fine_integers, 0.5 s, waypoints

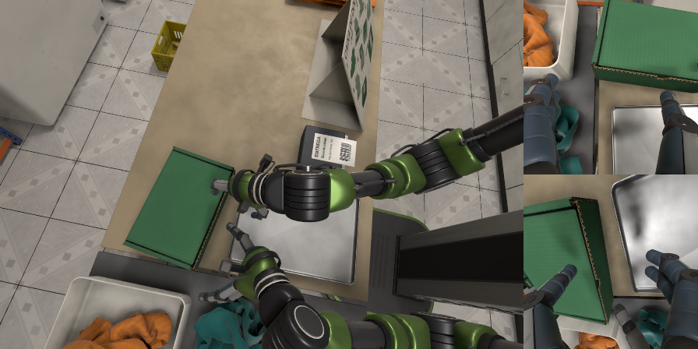R 652 53 102, 27 1 -96, -96 13 -26, 89, tips 0 -54 146, 12 52 147, -12 53 147. L 648 191 118, 67 -3 -74, -4 -100 0, 126, tips 0 75 146, 12 -74 147, -12 -74 147. Base. Camera 590 201 727, 3 -34 -94, -97 -24 5
65206,5280,10186,-19292,21962,-2539,8906,0,-5361,14562,1152,5247,14685,-1152,5262,14662,64770,19099,11791,29174,-539,11217,12610,0,7518,14583,1151,-7377,14670,-1151,-7379,14683,0,0,0

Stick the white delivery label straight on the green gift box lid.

62992,3944,12211,-14745,22218,16,4442,0,-3018,14569,1151,2950,14687,-1151,2887,14665,64749,19071,11811,29174,-541,11223,12591,0,7433,14621,1151,-7411,14707,-1151,-7352,14630,-4,2,0
